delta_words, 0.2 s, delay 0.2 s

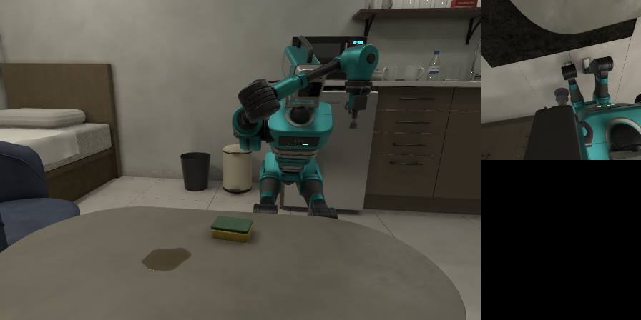R 319 108 786, 0 100 0, -99 0 11, 40. Camera 863, 0 25 97, 100 -1 0

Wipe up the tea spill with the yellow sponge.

R left 59 down 32 near 23
